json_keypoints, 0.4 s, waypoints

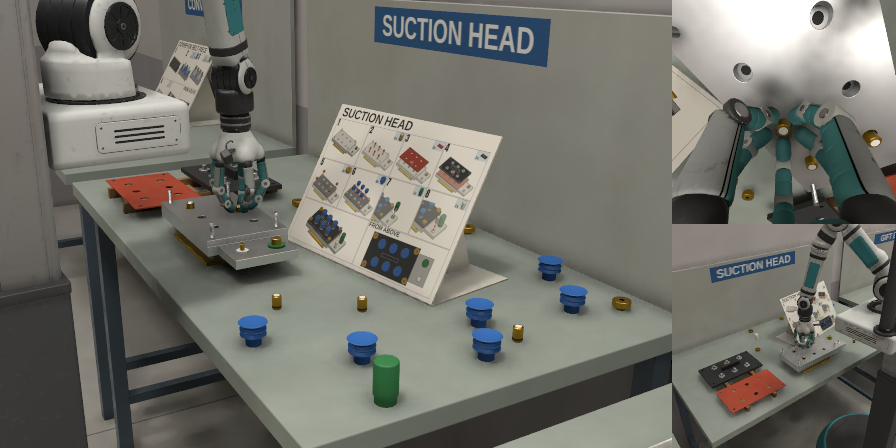R 374 186 82, 0 0 -100, 1 100 0, 26, tips 0 -21 146, 19 -6 146, 12 17 146, -13 17 146, -21 -7 146. Base. Camera -260 -1168 526, 51 80 -31, 84 -54 0
{"arm": {"points": [373.9, 186.4, 201.9, 373.7, 162.9, 82.0, 374.0, 209.0, 81.9], "thumb": [0.0, -21.0, 146.1], "index": [19.5, -5.9, 146.4], "middle": [12.2, 17.3, 146.4], "ring": [-12.8, 16.5, 145.9], "little": [-20.5, -6.8, 146.3]}, "base": [0.0, 0.0, 0.000]}

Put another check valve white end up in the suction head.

{"arm": {"points": [376.9, 172.5, 231.9, 376.8, 147.4, 112.0, 377.1, 196.8, 111.9], "thumb": [0.0, -23.0, 146.1], "index": [21.3, -6.2, 146.6], "middle": [13.2, 18.1, 147.1], "ring": [-13.9, 17.7, 145.8], "little": [-21.3, -6.6, 146.9]}}
